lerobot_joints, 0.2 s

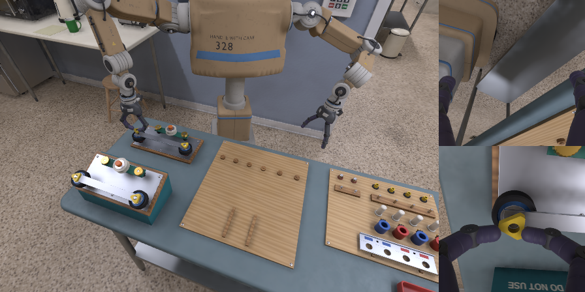R joints -48 132 -2 120 -27 -5 69, 290 -452 963, 8 -3 -100, 34 94 -1, 20, tips 0 -19 130, 0 17 130. L joints 29 65 -42 115 -76 -17 -35, 292 340 916, 9 -24 -97, 94 34 0, 126, tips 0 75 146, 0 -74 147. Torso joints 621. Base. Camera 1078 -120 1653, -70 3 -71, 4 100 0
{"right_j1.pos": -47.6, "right_j2.pos": 132.0, "right_j3.pos": -2.0, "right_j4.pos": 120.3, "right_j5.pos": -26.7, "right_j6.pos": -4.5, "right_j7.pos": 69.2, "right_grip.pos": 16, "right_thumb_x.pos": 0.0, "right_thumb_y.pos": -19.4, "right_thumb_z.pos": 129.9, "right_index_x.pos": 0.0, "right_index_y.pos": 17.4, "right_index_z.pos": 130.4, "left_j1.pos": 28.7, "left_j2.pos": 64.9, "left_j3.pos": -42.3, "left_j4.pos": 114.8, "left_j5.pos": -76.1, "left_j6.pos": -16.5, "left_j7.pos": -35.5, "left_grip.pos": 100, "left_thumb_x.pos": 0.0, "left_thumb_y.pos": 74.6, "left_thumb_z.pos": 146.0, "left_index_x.pos": 0.0, "left_index_y.pos": -74.0, "left_index_z.pos": 146.6, "t1.pos": 620.7, "forward.pos": 0.0, "left.pos": 0.0, "turn_left.pos": 0.0}

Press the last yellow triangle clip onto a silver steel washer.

{"right_j1.pos": -48.0, "right_j2.pos": 131.9, "right_j3.pos": -1.9, "right_j4.pos": 120.1, "right_j5.pos": -26.6, "right_j6.pos": -4.7, "right_j7.pos": 69.1, "right_grip.pos": 4, "right_thumb_x.pos": 0.0, "right_thumb_y.pos": -17.1, "right_thumb_z.pos": 128.8, "right_index_x.pos": 0.0, "right_index_y.pos": 14.4, "right_index_z.pos": 129.1, "left_j1.pos": 28.7, "left_j2.pos": 64.9, "left_j3.pos": -42.3, "left_j4.pos": 114.8, "left_j5.pos": -76.1, "left_j6.pos": -16.5, "left_j7.pos": -35.5, "left_grip.pos": 100, "left_thumb_x.pos": 0.0, "left_thumb_y.pos": 74.6, "left_thumb_z.pos": 146.0, "left_index_x.pos": 0.0, "left_index_y.pos": -74.0, "left_index_z.pos": 146.6, "t1.pos": 620.7, "forward.pos": 0.0, "left.pos": 0.0, "turn_left.pos": 0.0}
